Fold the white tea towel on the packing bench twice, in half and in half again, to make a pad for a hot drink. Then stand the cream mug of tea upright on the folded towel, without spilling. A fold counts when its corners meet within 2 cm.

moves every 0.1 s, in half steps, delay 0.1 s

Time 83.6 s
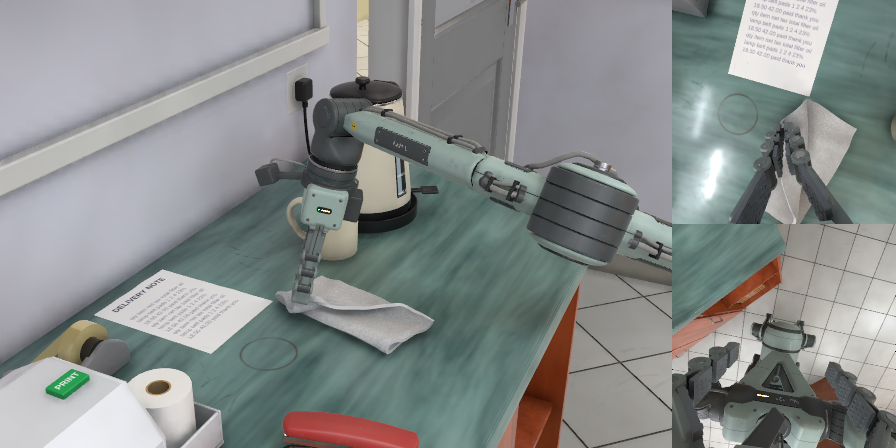C526 R652590541500600500595500531116e734550542 L487643493477597498501502600003e557586430

hold
hold
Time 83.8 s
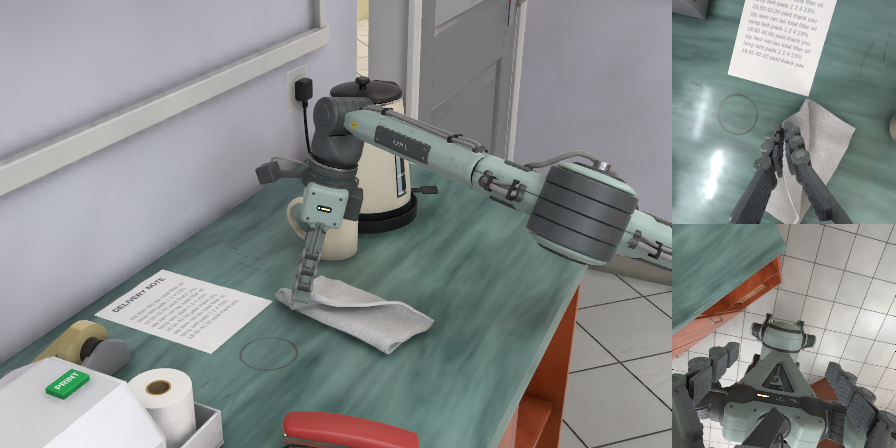C526 R652590541500600500595500531116e734550542 L487642493477597498501502600003e557586430

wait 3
L503494510495510504500
L504488520489520506500
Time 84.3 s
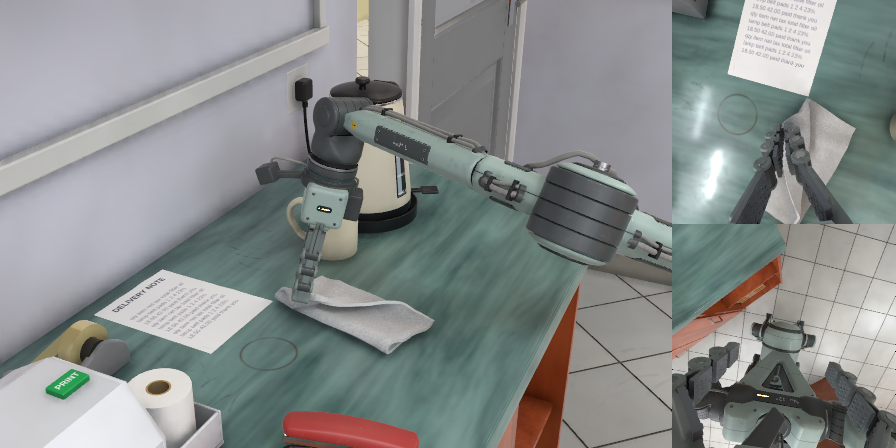C526 R652590541500600500595500531116e734551542 L487642493477597498500502600003e557586430

L508484531483528507500
L510484539480536510500
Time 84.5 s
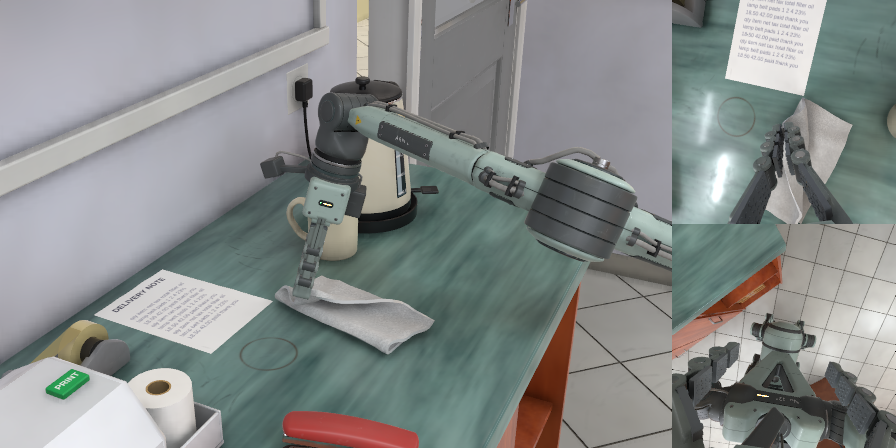C526 R652590541500600500595500531116e734551542 L487641495474597496508506600003e557586432

L511488543478540511500
L511494543478540509500
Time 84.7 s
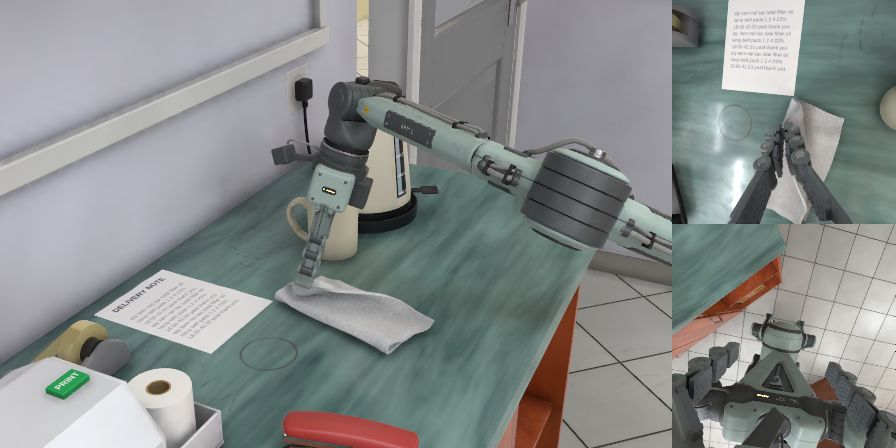C526 R651590541500600500595500531116e734550542 L488639499470595492520514597003e557584435

L511502543475538508500
L511508543475538508500e498480540
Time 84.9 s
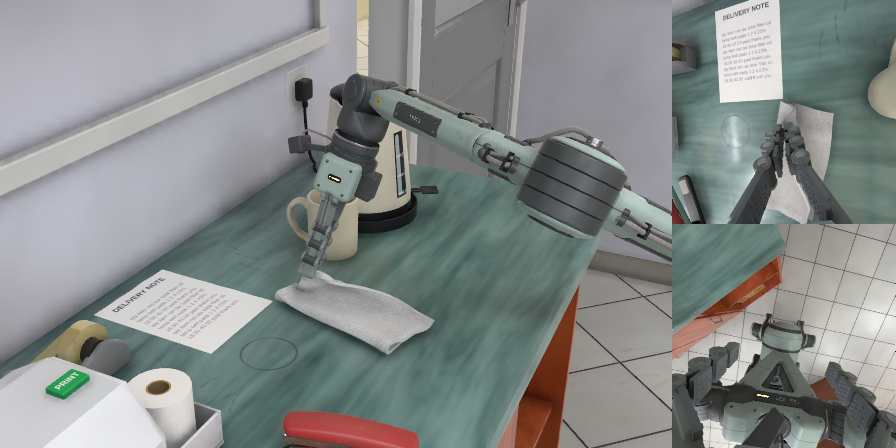C526 R652590541500600500595500531116e734550542 L490639504465593489534524591003e556582439

L509514541475538506500
L510522539477534505500
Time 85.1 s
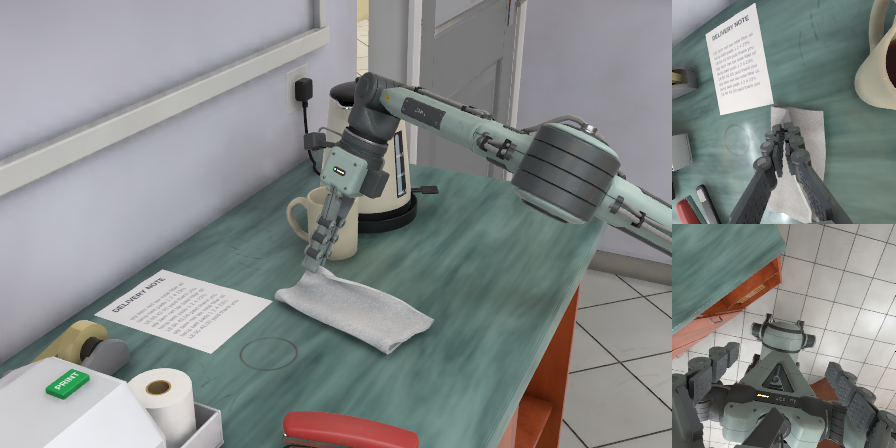C526 R651590541500600500595500531116e734550542 L491639509460591485545534583003e556580443

L508528533478528505500
L507530527482524504500
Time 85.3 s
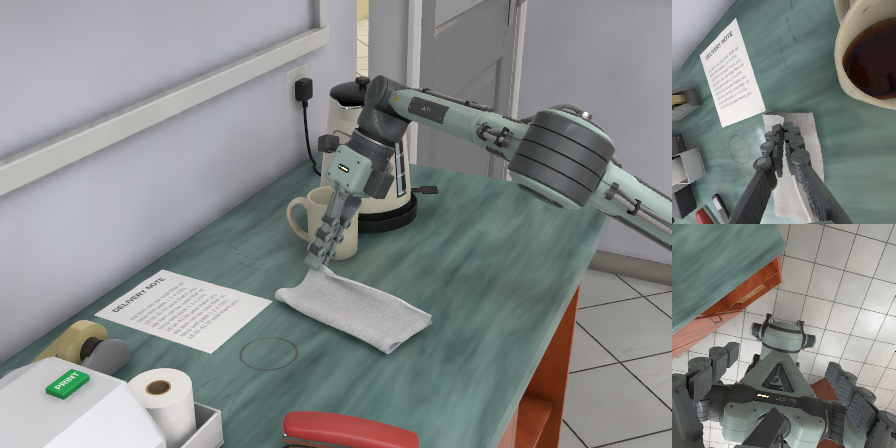C526 R652590541500600500595500531116e734550542 L492642513456588481555542572003e555579448

L504524518488516502500
L503516510494510500512
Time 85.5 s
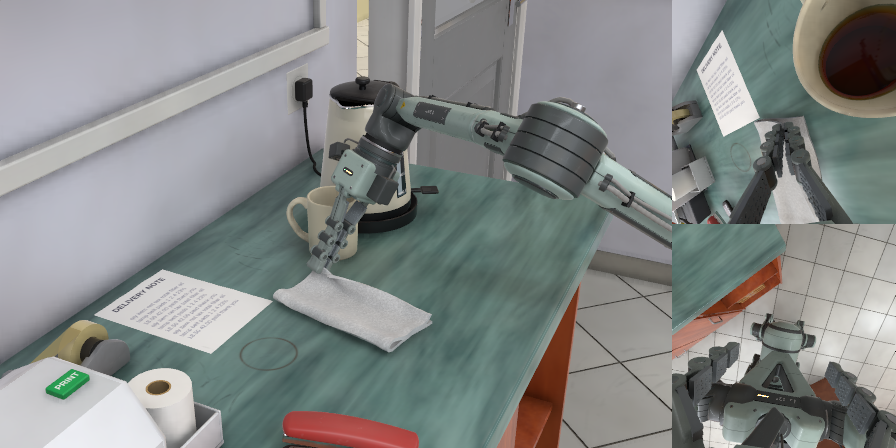C526 R652590541500600500595500531116e734550542 L493644516454586479559547566003e555578452

L504506507
L506500505500502500528
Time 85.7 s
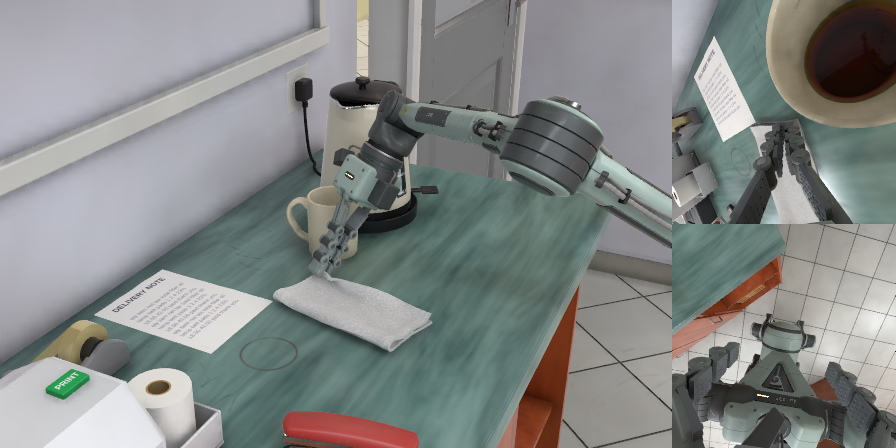C526 R651590541500600500595500531116e734550542 L493647517452585478562550560003e554578453

L506496505
L504496505
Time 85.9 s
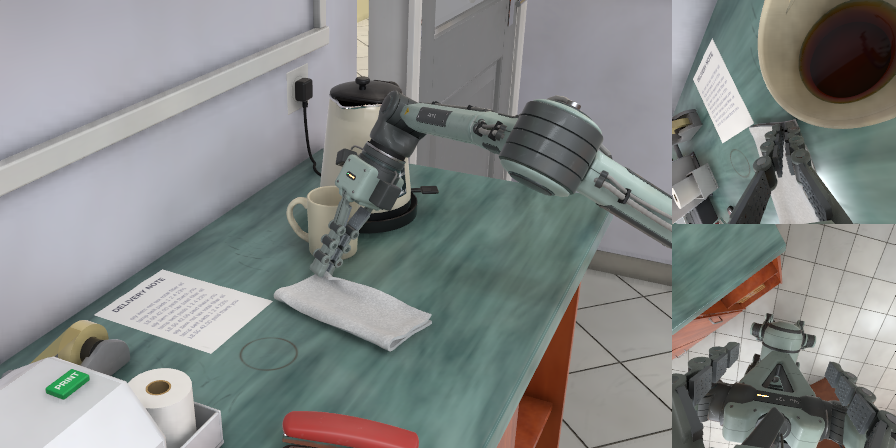C526 R652590541500600500595500531116e734551542 L494647518452585479563550560007e554578454

hold
hold
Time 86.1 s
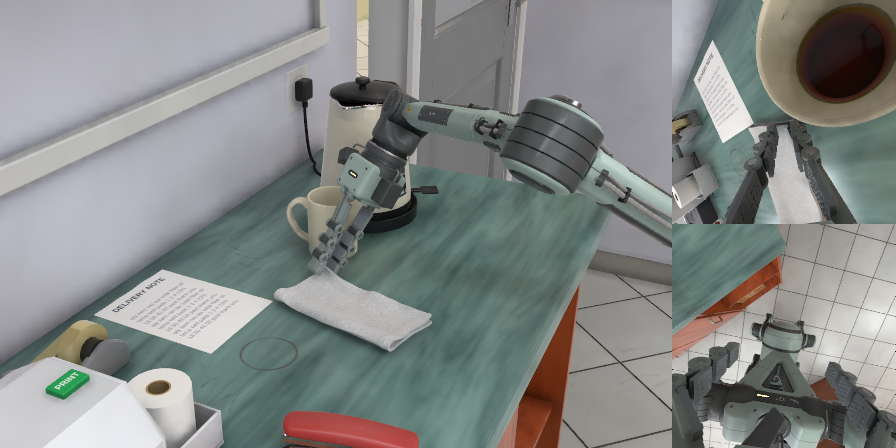C526 R652590541500600500595500531116e734551542 L494646519452585479563550559026e555578454

hold
hold
hold
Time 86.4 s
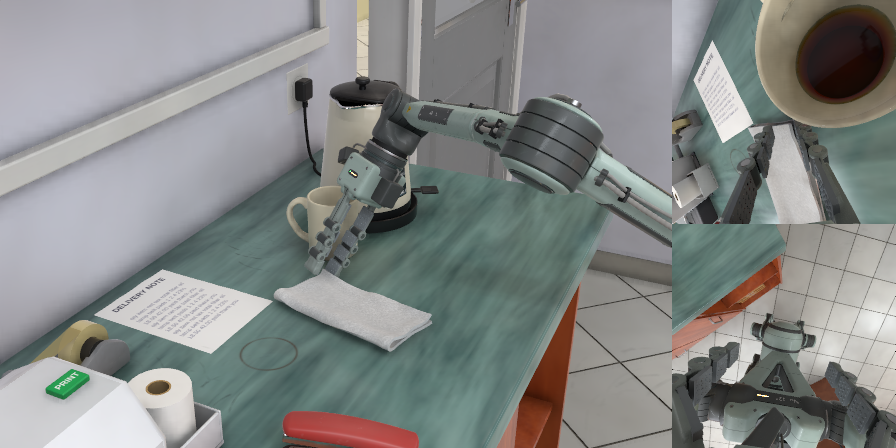C526 R652590541500600500595500531116e734551542 L494646519452585479563550560031e555578454

L503492501
L507482502
L510470505499502498500
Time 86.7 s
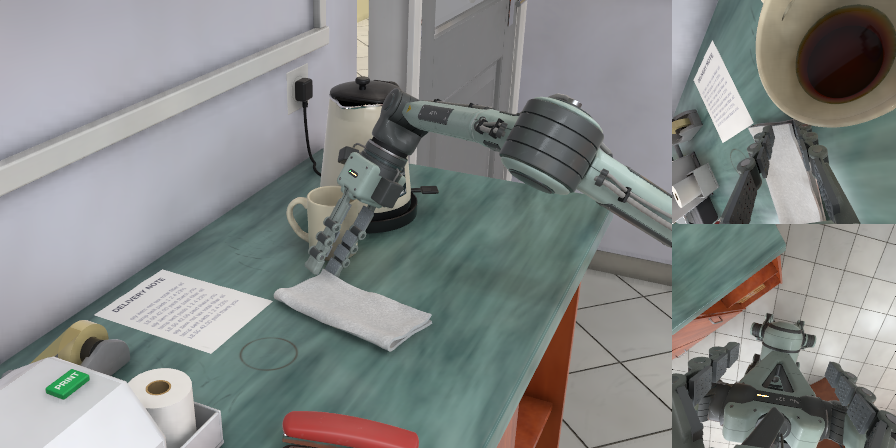C526 R652590541500600500595500531116e734551542 L494646519452585479563550560031e555578454

L513462508497504497500
L508464506495514491500
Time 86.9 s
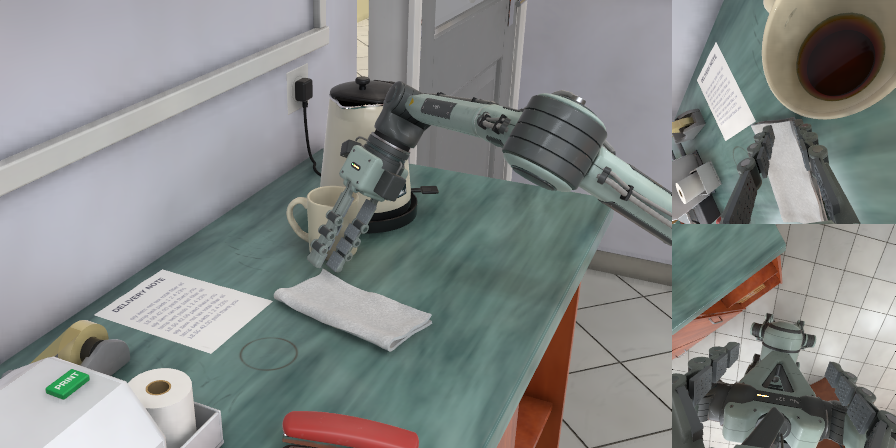C526 R652590541500600500595500531116e734551542 L496643519452585479563550559031e555577454

L503474501491524484504
L493488498486536477500
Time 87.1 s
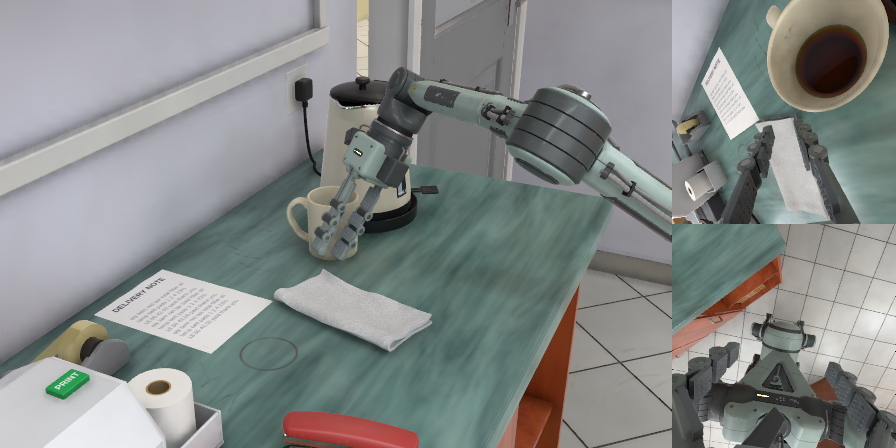C526 R652590541500600500595500531116e734551542 L497639520454586479568549555031e556576454

L486498494484546469506
L482504491485550467500
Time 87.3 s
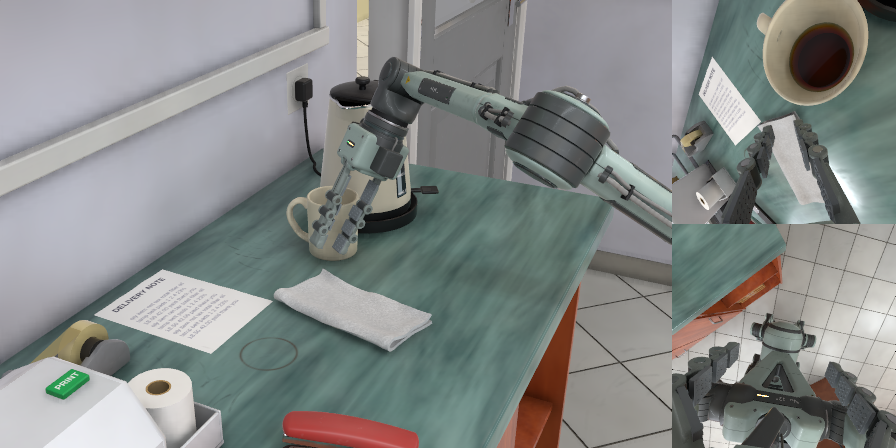C526 R652590541500600500595500531116e734551542 L496637520459589481578545543031e555577454

L482506491486554469505
L482506491488556470500
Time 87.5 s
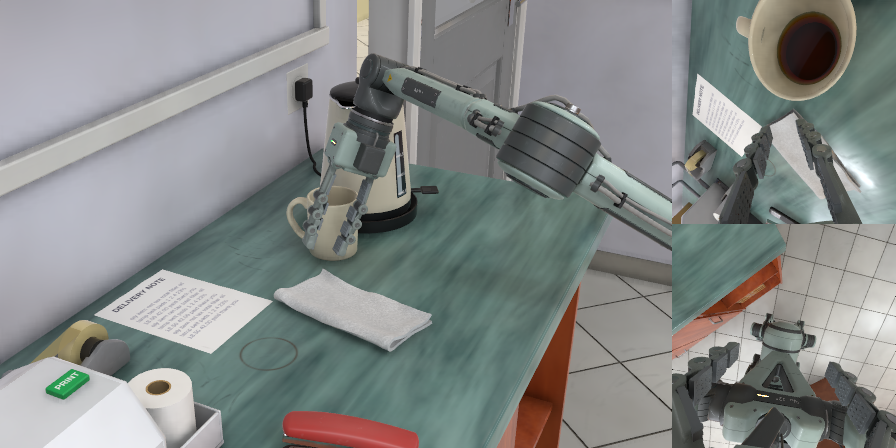C526 R652590541500600500595500531116e734551542 L494637519467593483590536525037e553580454

L481506491492556469500
L481508491495556470500
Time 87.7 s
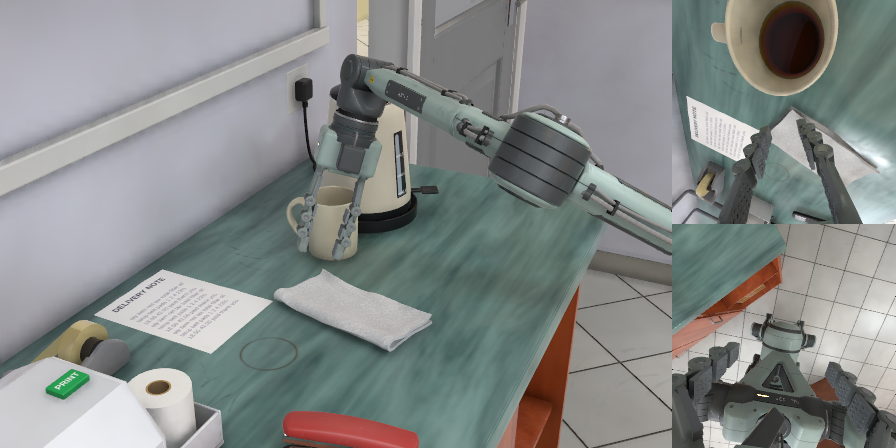C526 R652590541500600500595500531116e734551542 L492638518475596484597526503040e551583454

L482508491495558472503
L482506491498558473500
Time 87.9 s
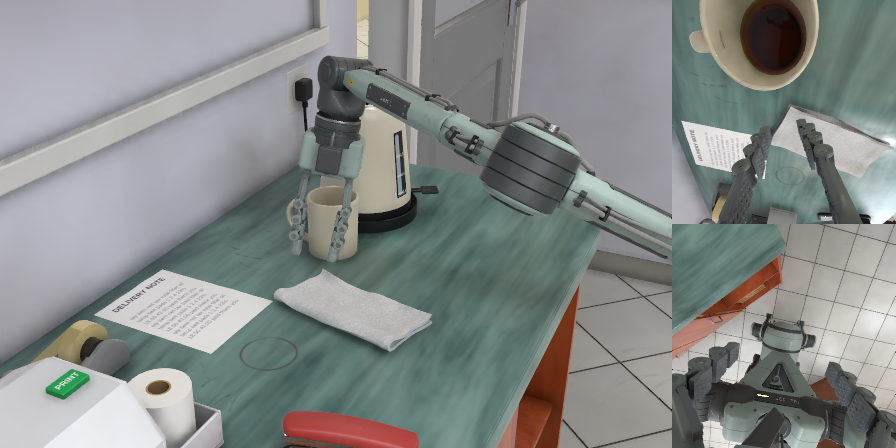C526 R651590541500600500595500531116e734551542 L490639517484598487597514482040e550586456

L481506491502558472500
L483506493504554474500
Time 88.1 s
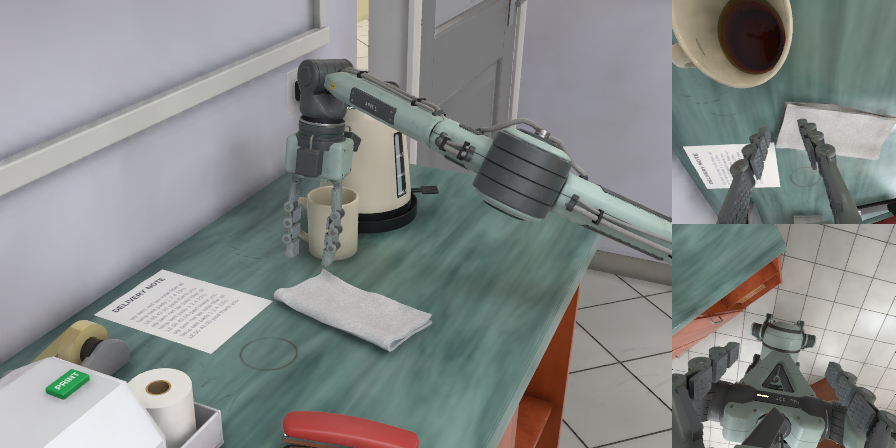C526 R652590541500600500595500531116e734551542 L488639516492599489592503460043e548588458

L486506494504548480500
L488504495504534486500
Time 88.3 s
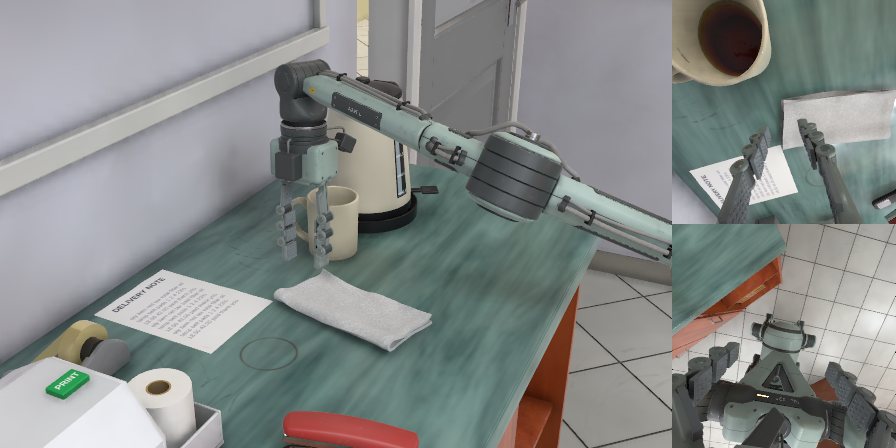C526 R651590541500600500595500531116e734551542 L486640515501600491581494442043e547590462

L492502496503522491500
L497502499501512496500
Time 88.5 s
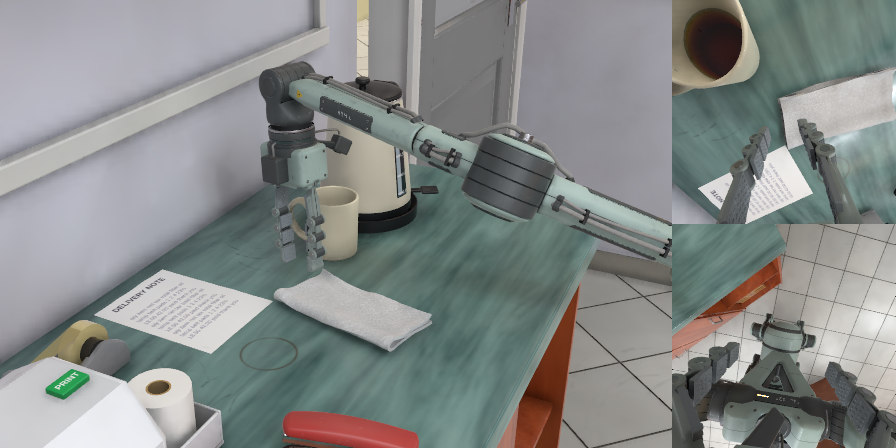C526 R652590541500600500595500531116e734551542 L485640514506600492572491431043e546591465

hold
hold
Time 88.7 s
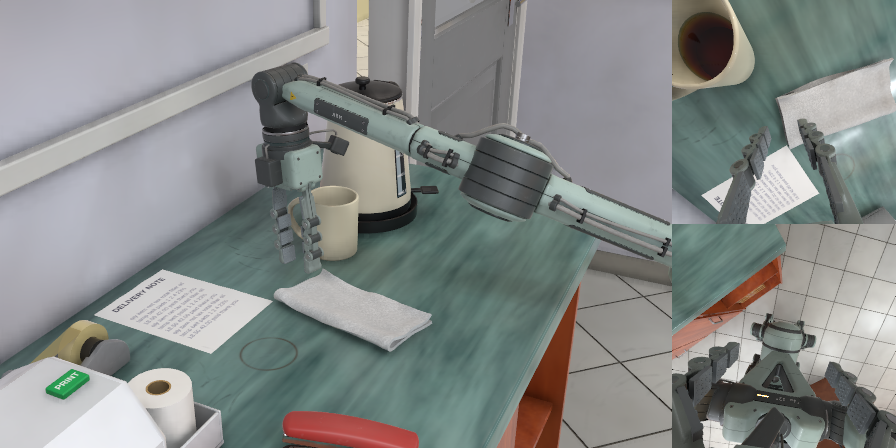C526 R651590541500600500595500531116e734551542 L485641514508599492568489428043e546592466

hold
L504508499500496500500
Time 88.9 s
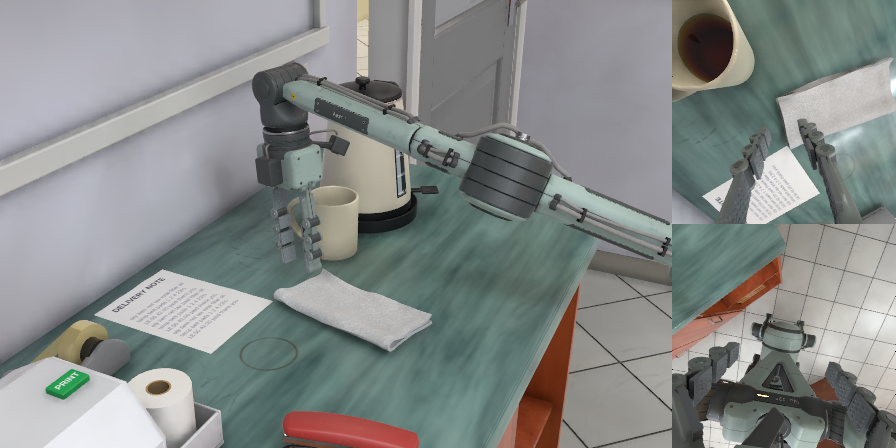C526 R652590541500600500595500531116e734551542 L485641514507599492568489428043e546592466

L510516499500492500500
L515526502500488500500
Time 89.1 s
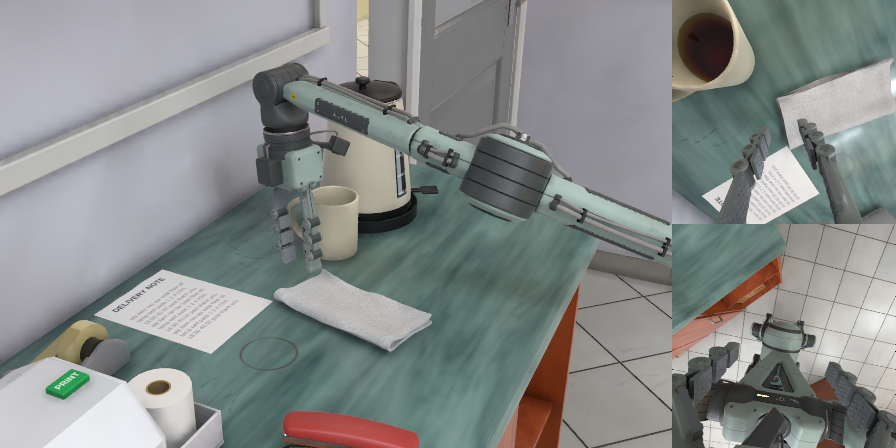C526 R652590541500600500595500531116e734551542 L485641514507599492569489428043e546592466

L519532500500486500500e498506473
L513532500
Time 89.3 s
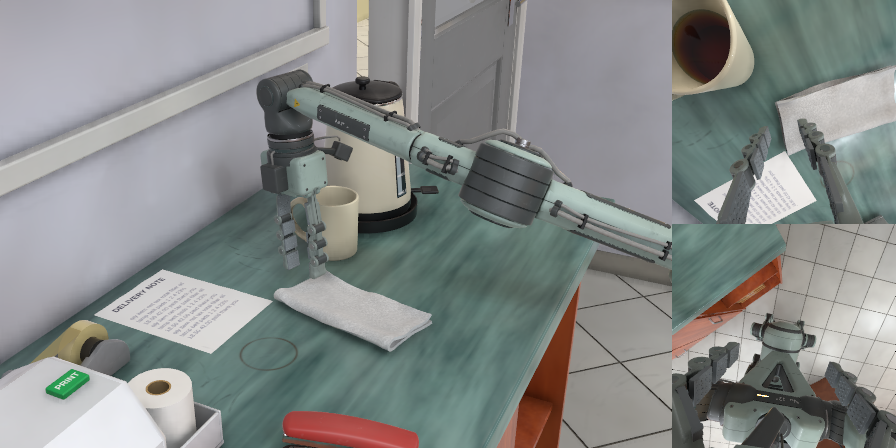C526 R652590541500600500595500531116e734551542 L487644514508599493572490431043e546593463

L506526500500496500500
L502518499
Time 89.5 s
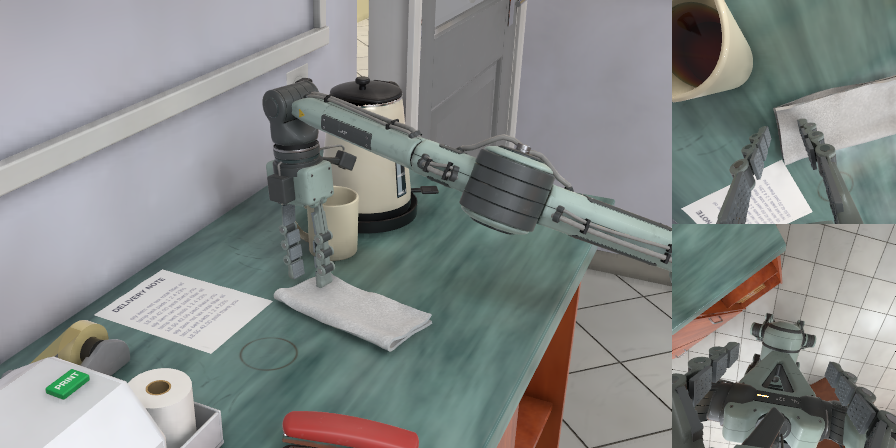C526 R651590541500600500595500531116e734550542 L488647514508599493574490434043e545594461

L500512500500500500490
L503508497
